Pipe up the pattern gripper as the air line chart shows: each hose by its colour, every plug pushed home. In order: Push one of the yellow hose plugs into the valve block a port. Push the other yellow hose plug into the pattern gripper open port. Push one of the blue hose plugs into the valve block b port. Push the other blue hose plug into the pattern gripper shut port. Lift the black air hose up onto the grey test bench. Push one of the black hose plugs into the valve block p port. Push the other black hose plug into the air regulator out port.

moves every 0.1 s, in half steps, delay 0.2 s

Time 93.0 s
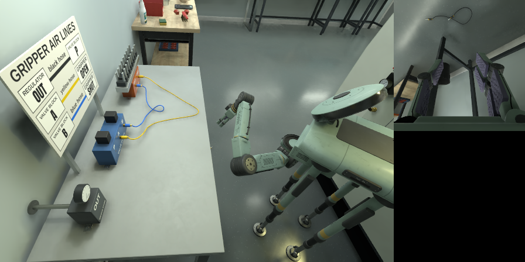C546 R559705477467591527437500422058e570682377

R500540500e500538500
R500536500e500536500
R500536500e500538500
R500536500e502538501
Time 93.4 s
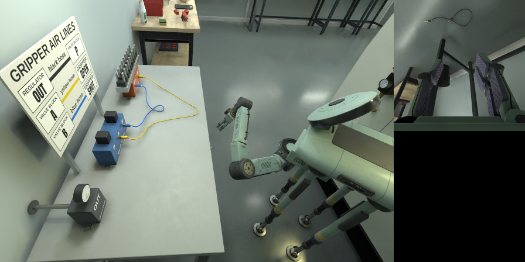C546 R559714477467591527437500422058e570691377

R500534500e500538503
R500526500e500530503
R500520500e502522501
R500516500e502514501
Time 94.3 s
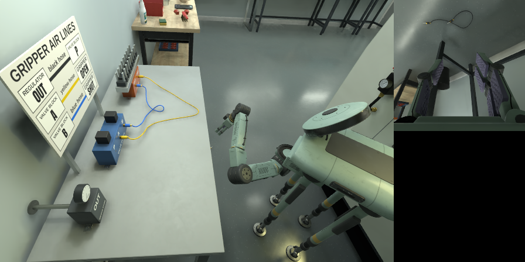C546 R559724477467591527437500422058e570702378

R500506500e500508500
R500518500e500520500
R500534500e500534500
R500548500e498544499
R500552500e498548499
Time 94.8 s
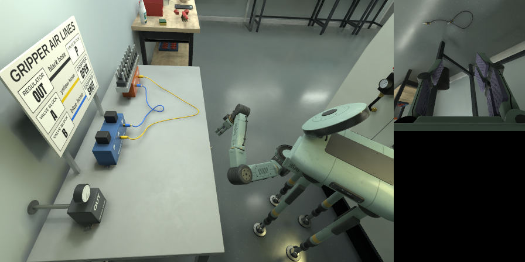C546 R559726477467591527437500422058e570704378

R500552500e498548499
R500544500e500542500
R500538500e500540500
R500534500e502536501
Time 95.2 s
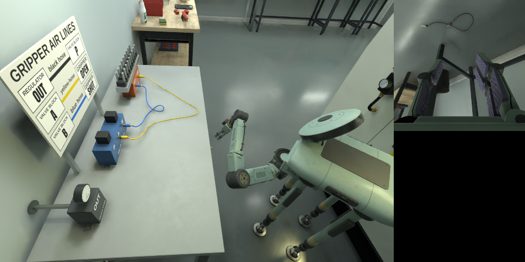C546 R559736477467591526437500422058e570714377

R500526500e502532501
R500512500
hold
hold
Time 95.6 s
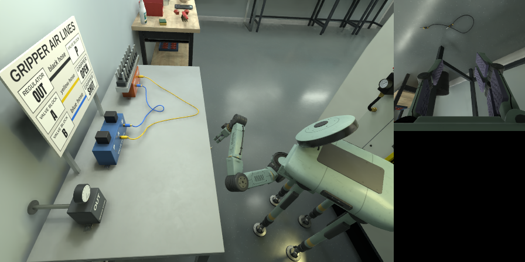C546 R559744477467591527437500422058e570722377

hold
hold
R496518502500500500482
R489538504
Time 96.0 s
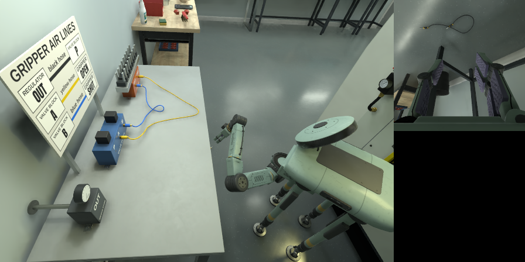C546 R559744477467591527437500422058e570723378

R481558507500502500500
R474572509499504502500
R468586509499506502500e492544493
R463596512497508503500e492546493
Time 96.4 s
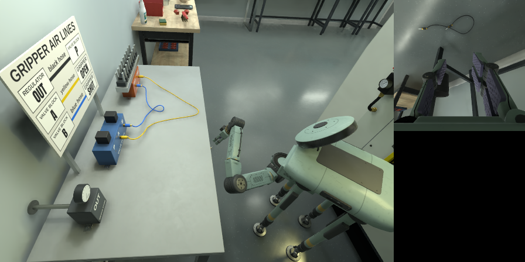C546 R556751478467591527437500422043e569727377

R458594514496508502500e489550501
R456594514496510502500e489548506
R453594515495514503500e491546508
R450592515492516503500e489544512
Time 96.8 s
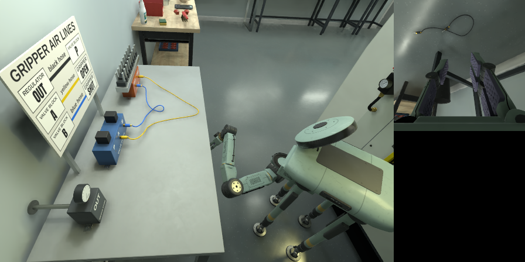C546 R549771481468591526433498426040e566737377

R447592515492516503500e490542515
R446590516492516501500e489540519
R445590518490518499500e485538527
R446586516489520501500
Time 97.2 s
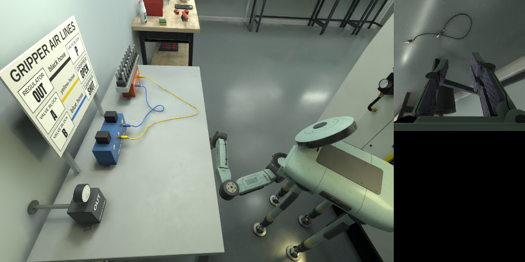C546 R538791484469592525425493434040e564747380

R446588516487520499500
R445584518487520497500e486526543
R446590516487520494500e486526549
R446590516487522494500
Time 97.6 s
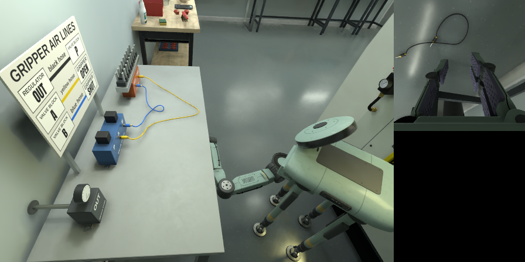C546 R526811488474594521416488447040e561755387

R450588515485522492500
R450594515485520492500
R457594513485518492500e494532574
R464596511488516492500e496520571
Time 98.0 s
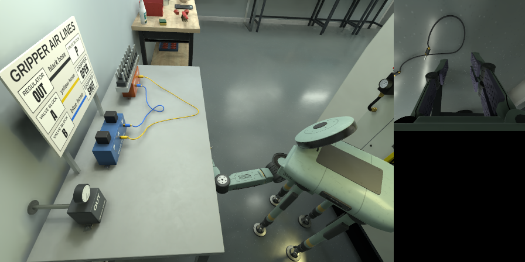C546 R515831491483598514408489462040e558762399

R471584509491512495500e500512561
R479576506494508498500e501512551
R489552504498504499500e501504533
R494534500e499496520
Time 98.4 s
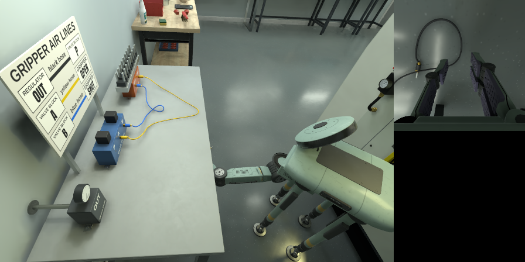C546 R507851494490599506404492474040e557768415

R497514500
hold
R500500500
hold
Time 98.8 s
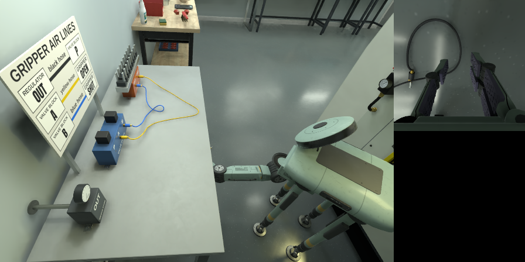C546 R505860494491599505403493476040e558768420

hold
hold
R499500502
hold
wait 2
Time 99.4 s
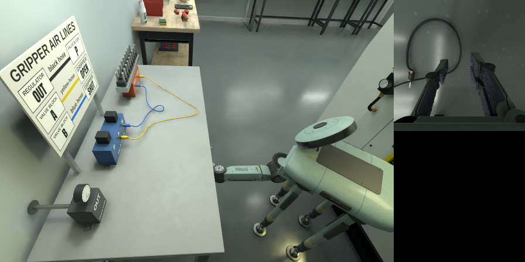C546 R505860494491599505403493476040e558768420

Re498492506
Re498480506
Re495476512
R498506499498502499480e498482514
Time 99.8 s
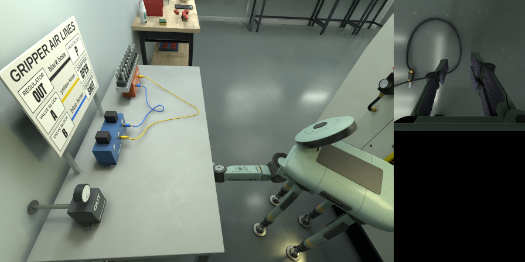C546 R505860494491599506403493476040e557768420

R496526499498504499500e501504520
R494542500498504499500
R496550502498504499500
R495546503498504499500
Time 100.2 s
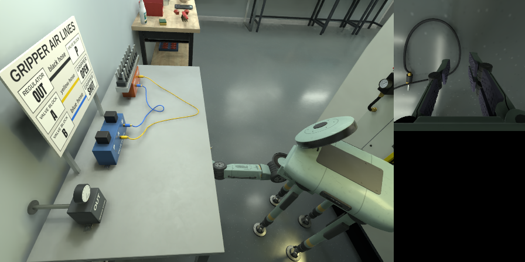C546 R505864494492600505403493478029e557765423

R496538502e507516525
R497530500e503500524
R496522502e504500517
R499516502e502502513
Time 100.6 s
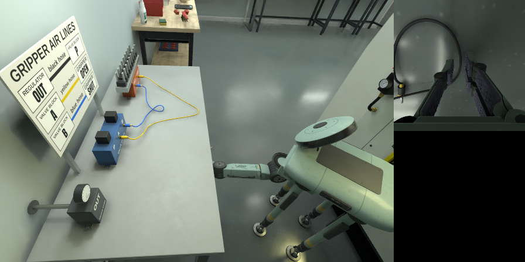C546 R504873494493600504402494480020e559772429

R500512500e501500511
R498508499
hold
hold
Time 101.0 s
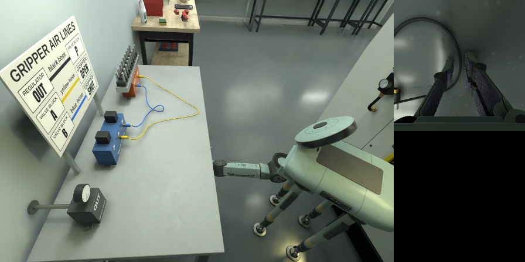C546 R503876495493600504402494480020e560772432

hold
R500502500
R500506500
hold
hold
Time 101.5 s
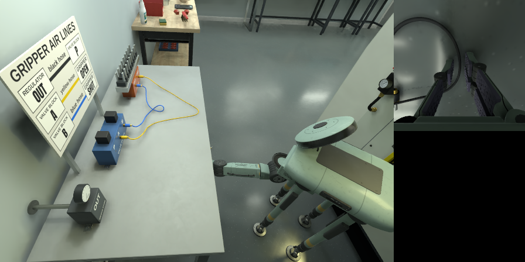C546 R503877495493600504402494480020e560772432

hold
Re499488510
Re498482514
R499504502498502499500
R497504503495502493500
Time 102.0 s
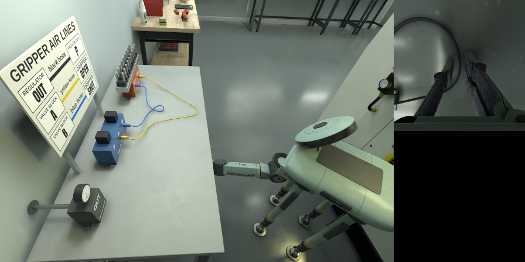C546 R503877495493600504402494480020e560771433

R499504502494500489500
hold
hold
hold
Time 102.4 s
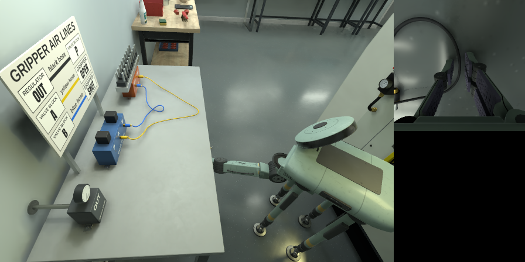C546 R503877495499600501402499481020e562773439

R500502500500500500480
hold
hold
hold
hold
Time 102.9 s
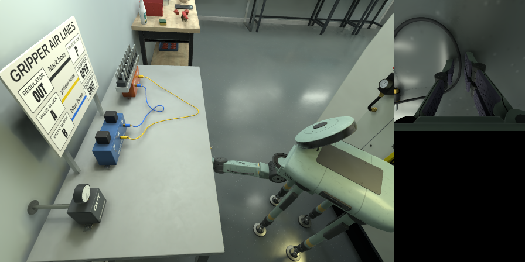C546 R503877495499600501402499481016e562773439

hold
hold
hold
hold
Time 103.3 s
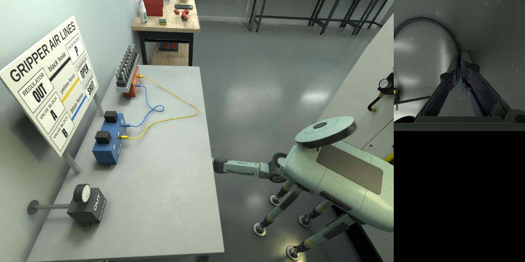C546 R503877495499600501402499481004e562774439

hold
hold
hold
hold
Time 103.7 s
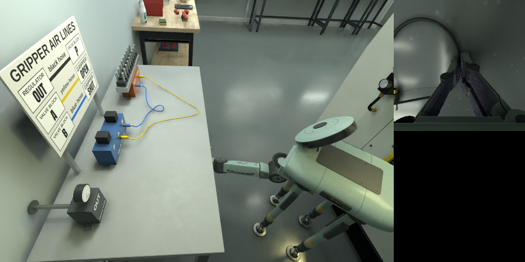C546 R503877495499600501402499481004e562774439

hold
hold
hold
hold
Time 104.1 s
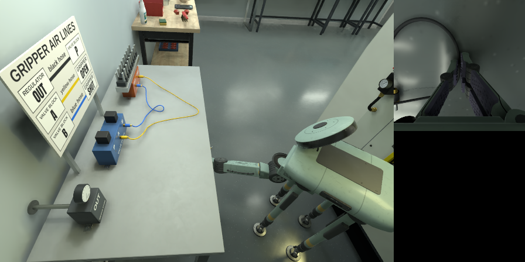C546 R503877495499600501402499481004e562774439

hold
hold
hold
hold
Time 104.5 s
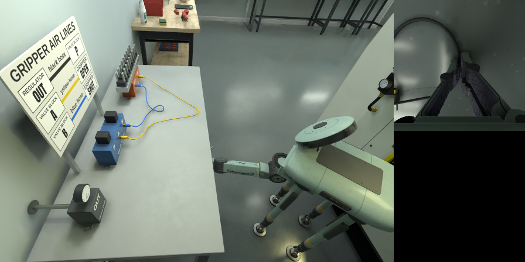C546 R503877495499600501402499481004e562774439

hold
hold
hold
hold
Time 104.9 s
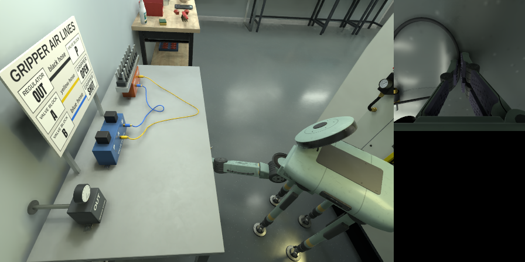C546 R503877495499600501402499481004e562774439

hold
hold
hold
hold
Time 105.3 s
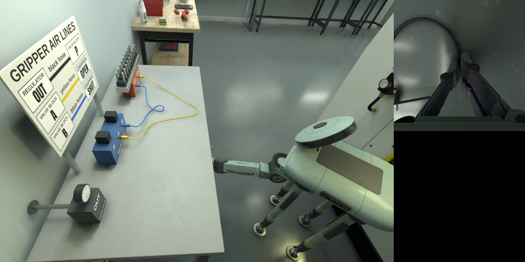C546 R503877495499600501402499481004e562774439

hold
hold
hold
hold
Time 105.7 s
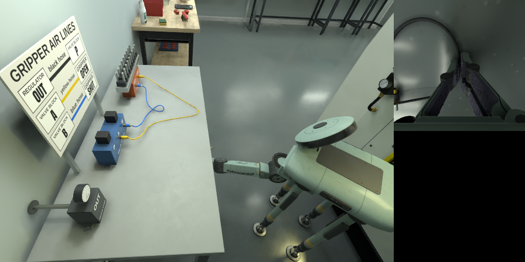C546 R503877495499600501402499481004e562774439

hold
hold
hold
hold
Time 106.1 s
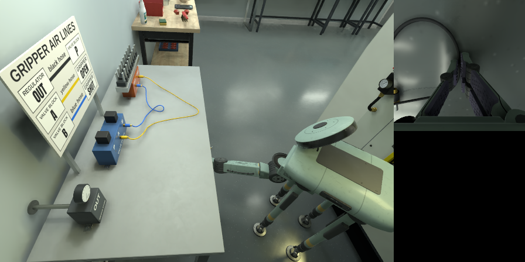C546 R503877495499600501402499481004e562774439

hold
hold
hold
hold
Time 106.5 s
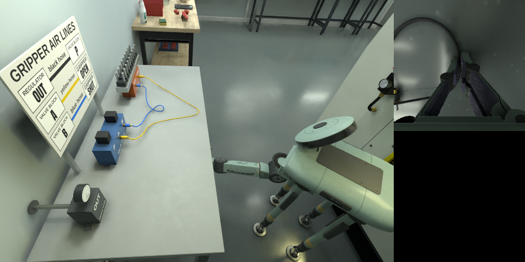C546 R503877495499600501402499481004e562774439

hold
hold
R506494500
R510486498
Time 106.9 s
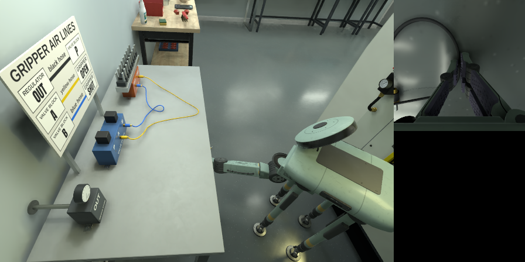C546 R503877495499600501402499481004e562774439

R514476496
R518470495500498500500
R526460491502498501500
R535452491503498503500
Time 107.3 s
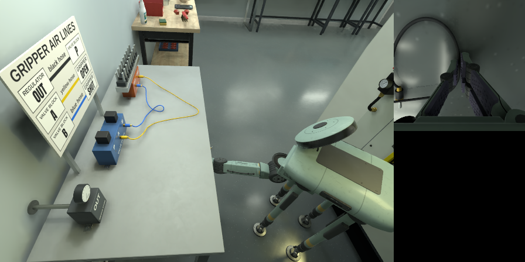C546 R505875494498600501402498481004e560770436

R543442487503496503500
R547434485503494503500
R547430485505492504500
R547430485506492505500
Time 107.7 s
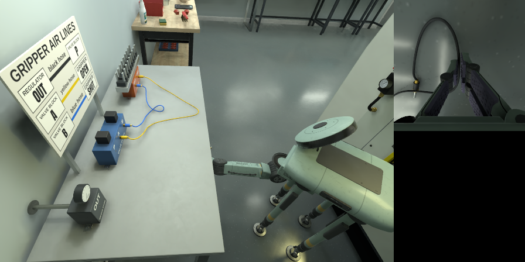C546 R512864492495600503402496479004e556757425

R547432485506492505500e507424456
R546430487506492505500e512422462
R544430486505492504500e513436461
R543430487506492505500e514456451
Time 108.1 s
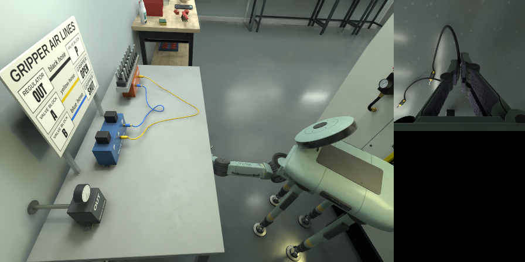C546 R523849489490599507404492472004e557740414

R545426488508490507500e514470441
R542430489507490504500e514480441
R538428490507492504500e516484442
R538426490508492507500e518486446
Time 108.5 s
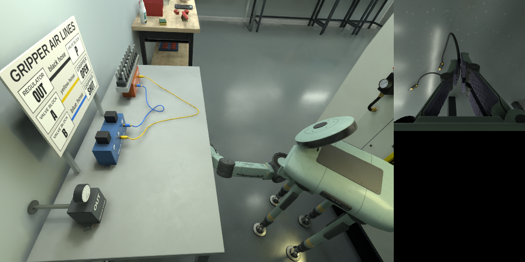C546 R533833486484598511407489466004e560728403

R538424490508492507500e517494444
R535422491508492507500e516502445
R532426491506492505500e515502452
R531424492506492505500e517492462
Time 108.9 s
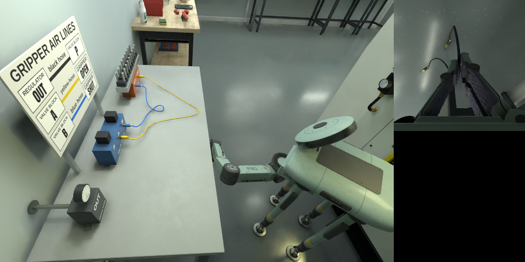C546 R541817484479597515410487459004e564725390

R529422494507492504500e515498465
R528422492507492504500e515498468
R525418493507494504500e515494473
R522420493505494504500e510502479
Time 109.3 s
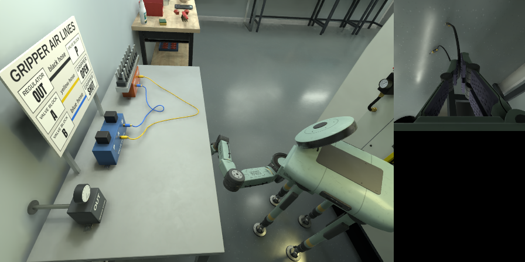C546 R549800481474595519413485453004e568724381

R521418494505494504500e509498487
R520416496506494502500e515480486
R518416497504496501500e515474492
R515416498503498503500e503498497
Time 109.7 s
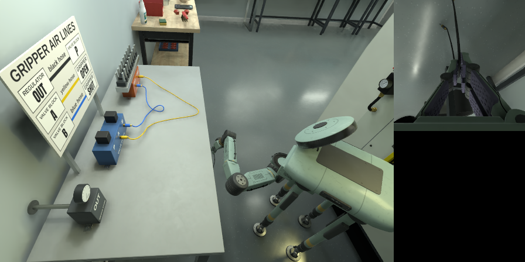C546 R554782479469593522416484448004e571723376

R511414496503498503500e499502502
R507418498504496501500e505484504
R506424500e509472505
R506432500e498490511
